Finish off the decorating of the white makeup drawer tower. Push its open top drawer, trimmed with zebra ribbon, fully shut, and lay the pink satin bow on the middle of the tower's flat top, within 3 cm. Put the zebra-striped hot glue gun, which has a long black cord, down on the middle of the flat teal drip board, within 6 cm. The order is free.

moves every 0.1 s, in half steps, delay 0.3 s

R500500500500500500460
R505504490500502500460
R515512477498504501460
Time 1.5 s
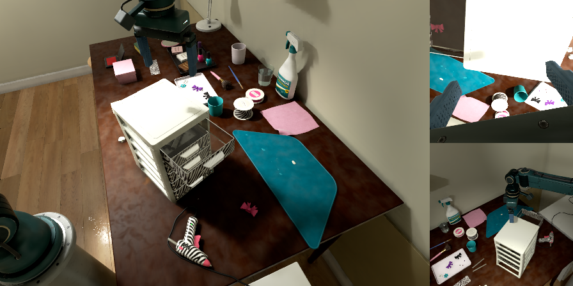C549 R470580378500600500408500540110

R528524458500508503500
R540534442500510503460
R549540428500512503460
R554544421501514502460
R555550417503518503460
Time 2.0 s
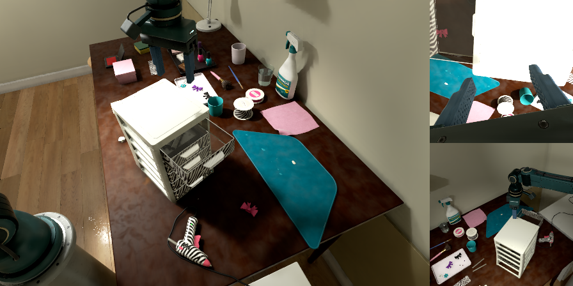C549 R474584372499600500410499544070

R557552415503518503500
R557554418503516503460
R555554420503514503477
R553558424504514502500
R550564426504514502500
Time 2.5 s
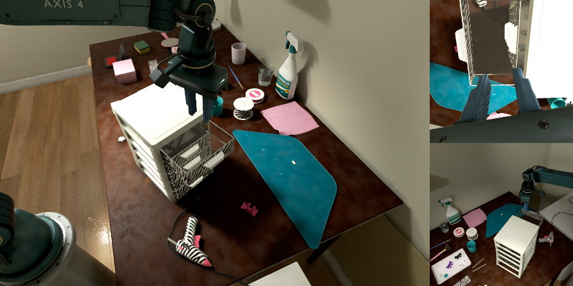C549 R488596350496600502417495556030

R542562438503514503500
R531552453503512503500
R513540476501508502500
R491530502501506502500
R472518526
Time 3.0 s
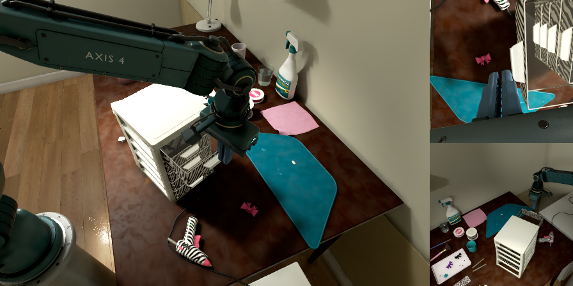C549 R501612332493600506425491566004

R461506541
R455500546
R455498549
R455500549
R455500549
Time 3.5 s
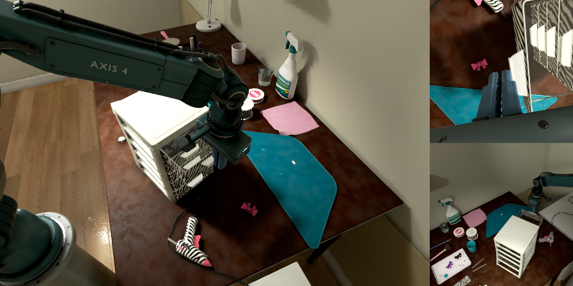C549 R496618336493599507428489568004

R460500542
R469500534
R480500522
R491500511
hold
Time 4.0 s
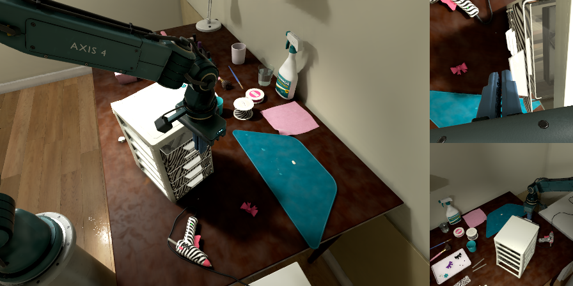C549 R485618348493599507428490568004

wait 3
R498500501
R497500503
R495500504
R495500504
R497500503
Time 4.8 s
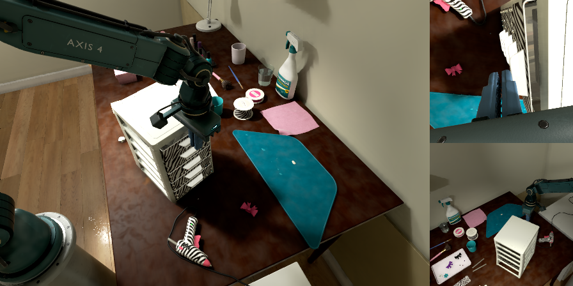C549 R483618350492599508428489568004

R497500503
R495500504
R497500505
R498500504
R500500500
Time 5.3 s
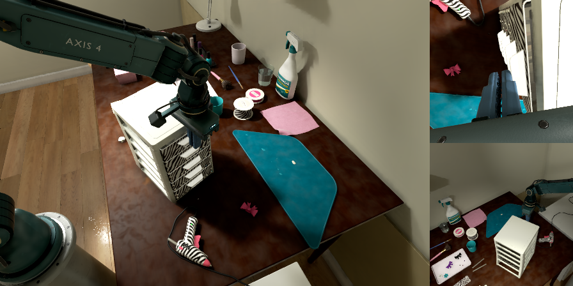C549 R482618351493599508428489568004

hold
hold
hold
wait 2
R512500487
R528502471499498498540
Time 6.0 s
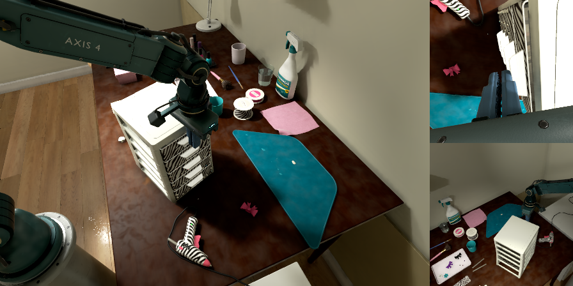C549 R481618351493599508428489568004

R548512457497496497540
R561528451496494495540
R566554457496494495540
R565578471496494495540
R563592481496494495531
R561596485496494495500
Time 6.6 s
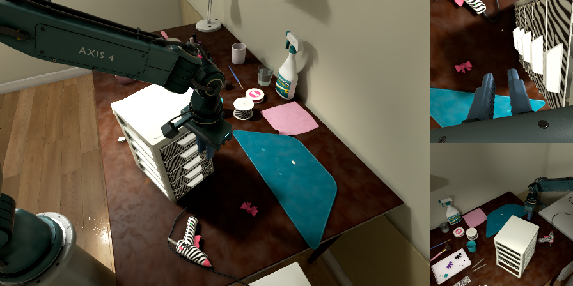C549 R490620343494600506426492566029

R561598488496492495500
R561594488496492495500
R553588489498494494500
R546578490499496496500
R536558493497496497500
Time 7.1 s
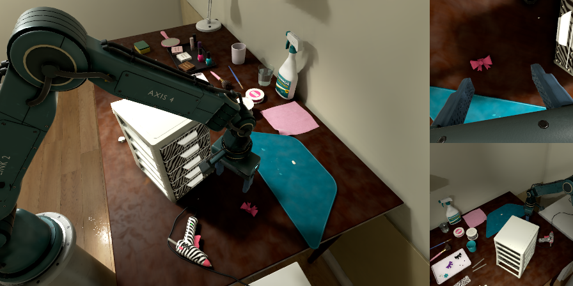C549 R507644338497600502422496562075

R526538494
R514518498
R504506499
hold
hold
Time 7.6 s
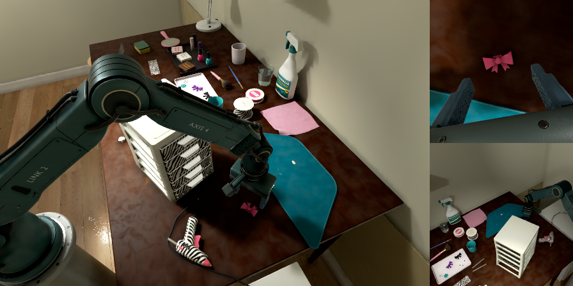C549 R518662335499600500419500558075

R500516500
R499534498
R497554497
R499560498
R499554498
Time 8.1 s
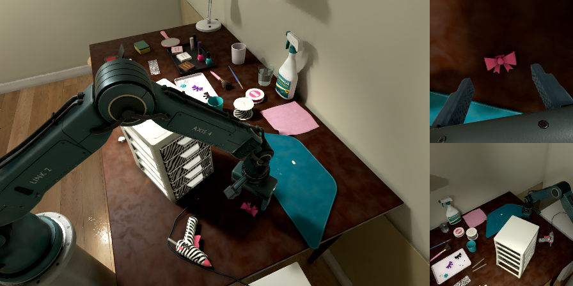C549 R519665335500600500419500559075

R500538500
R502520499
R500508500
hold
R500500500500500500460
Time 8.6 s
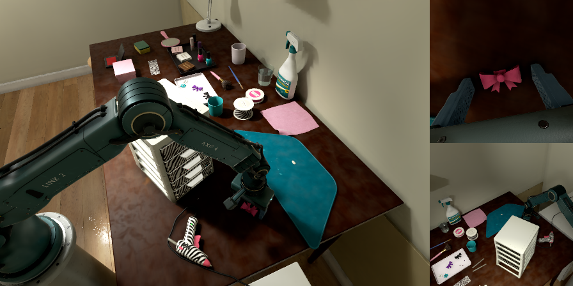C549 R519678335500600500419500559075

hold
hold
hold
hold
hold
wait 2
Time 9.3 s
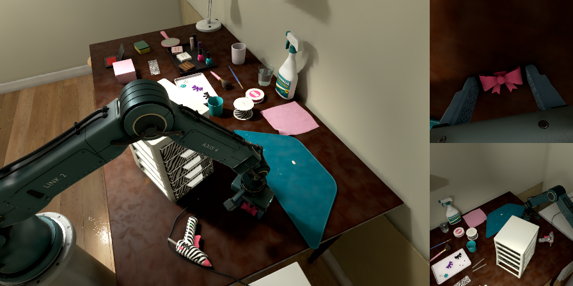C549 R519678335500600500419500559052

hold
hold
R500482500500498500495
R498462501
R497438503500494500500
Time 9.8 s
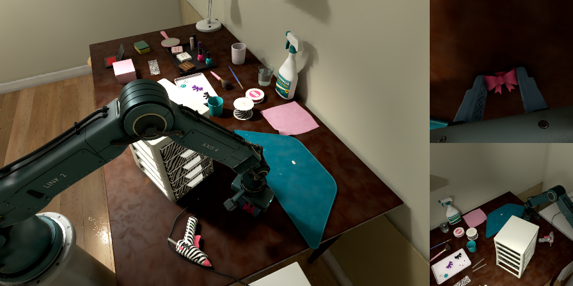C549 R519678335500600500419500559039

R493422504500490500500
R484408506500488500500
R474402509500490500500
R465400514500488500500
R456402516500488500500
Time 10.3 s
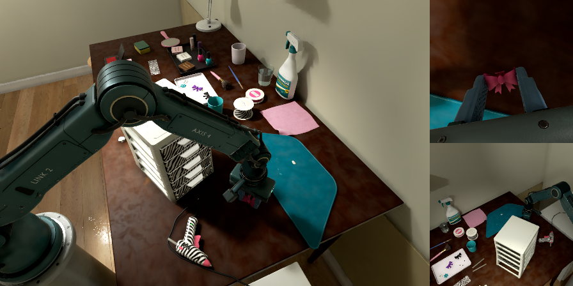C549 R518664335500600500416500554038

R453404519498488501500
R451404520498488501500
R451404520501488502500
R449406520501488502500
R448408523498488501500
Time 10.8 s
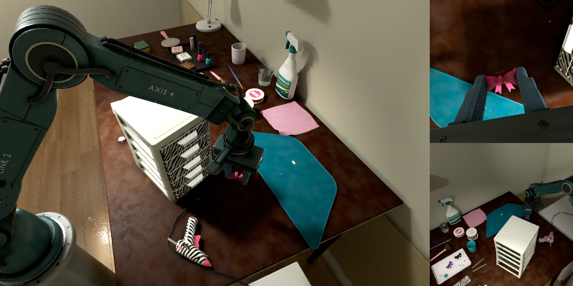C549 R507637339501600500411501545038

R447410524498488501500
R444414529501488502500
R440418535501488502500
R437426543500486500500
R432436550500486500500
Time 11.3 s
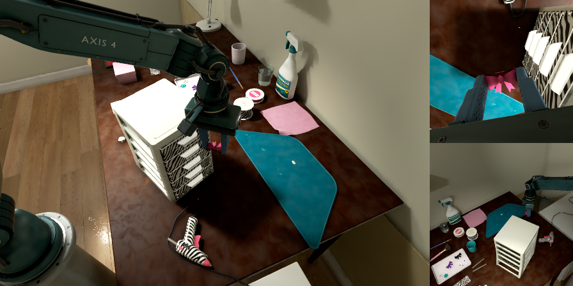C549 R493612345500600500406500534038

R427456559500486500500
R423474570498488501500
R426492573500488503500
R429506571501488502500
R438524560
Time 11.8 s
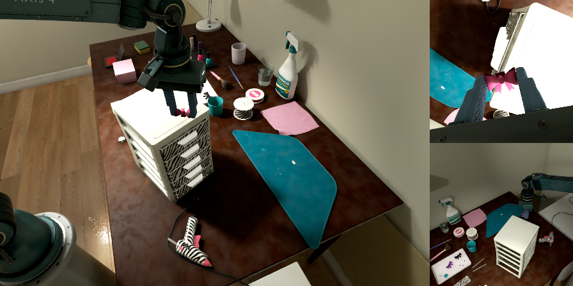C549 R475596359501600500403501522038

R452540546501494502500
R469544529
R483536514
R491520505
hold
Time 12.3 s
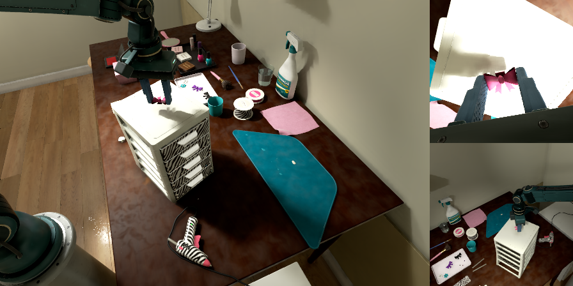C549 R459601374500600500401500515038

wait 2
R502502499
R503504500
R500506500
R500506500
R500508500
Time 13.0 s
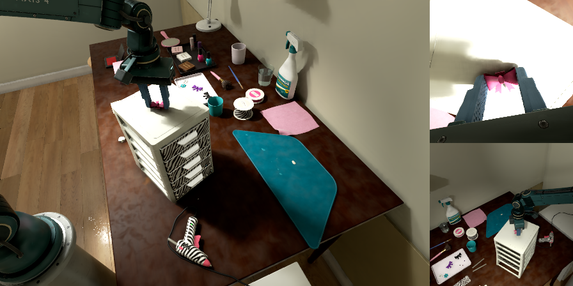C549 R457605375500600500401500515038

R500508500
R500508500
R500500500
hold
hold
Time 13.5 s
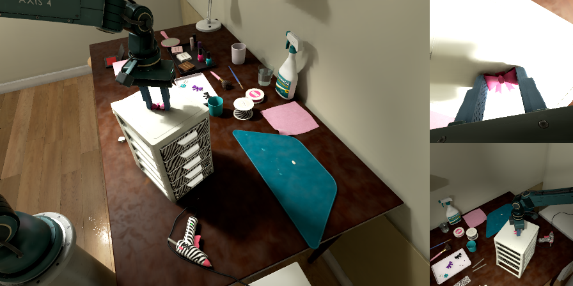C549 R457607375500600500401500515038

hold
hold
hold
R500500500500500500528
R500498500
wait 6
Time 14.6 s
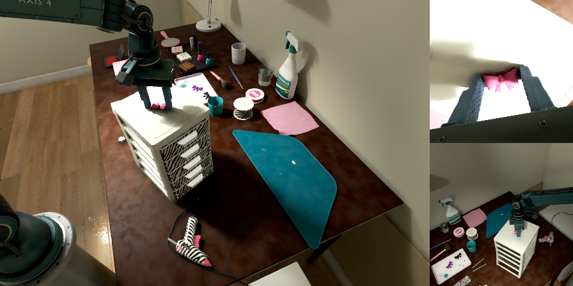C549 R457606375500600500401500515059

R500484500
R499466496
R501452483
R503450466
R505468441
R504490418
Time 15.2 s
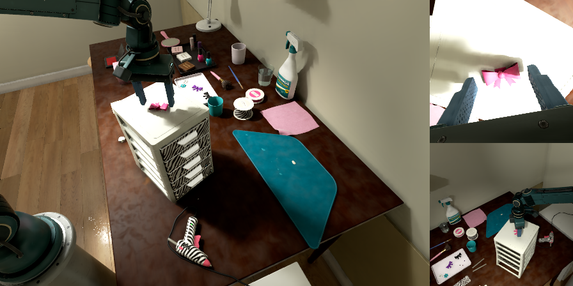C549 R457602374500600500401500515066

R505506404
R506514398499500498500
R509518399
R509522396
R511534402
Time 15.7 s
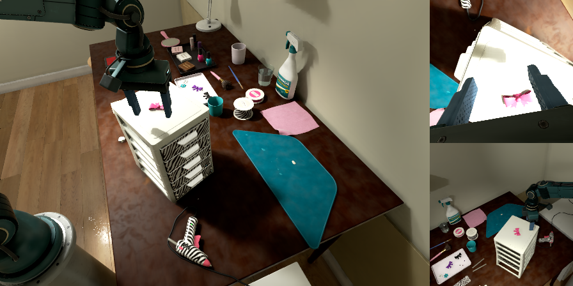C549 R459597355500600500401499515066

R513548410
R518566422
R522578437
R525590452
R525596468
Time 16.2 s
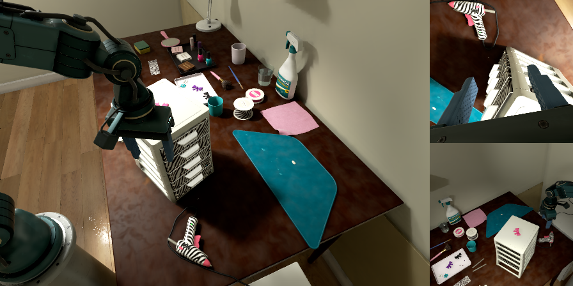C549 R462606330500600500401500515066

R526598484
R528600492
R527600501
R525600505
R522590508
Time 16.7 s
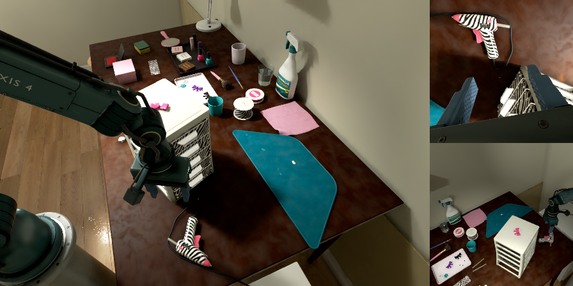C549 R468631320500600500401500514066

R519576507
R515558506
R511538504
R507520502500498500500
hold
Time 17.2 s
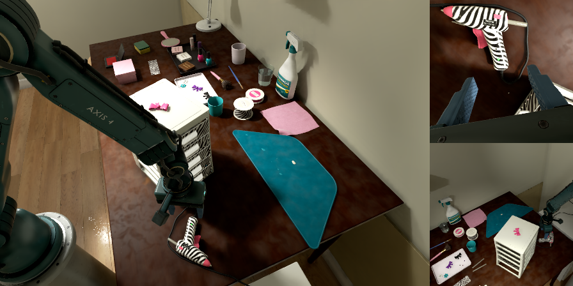C549 R474655321500600500401500515066

R500500500
hold
R500502500
R499512498
R499526498
R497542497
R499554498
